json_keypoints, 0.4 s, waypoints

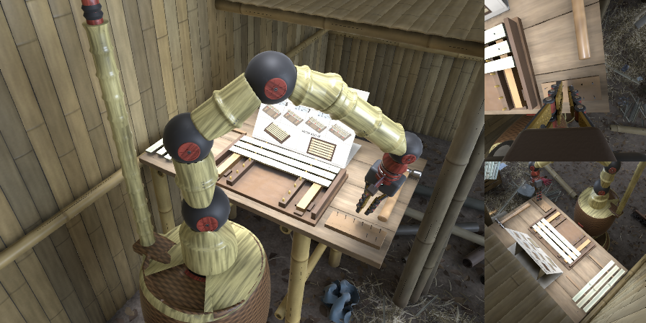R 399 -329 873, 11 23 -97, -14 -96 -24, 11. Base. Camera -522 -485 1713, 66 44 -61, 54 -84 -2
{"arm": {"points": [385.6, -356.6, 989.1, 401.6, -314.3, 876.9, 397.2, -344.4, 869.3]}, "base": [0.0, 0.0, 0.000]}

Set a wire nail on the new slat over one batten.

{"arm": {"points": [355.4, -395.1, 959.9, 368.3, -350.1, 848.3, 368.3, -380.5, 840.5]}, "base": [-0.2, 0.0, 0.000]}
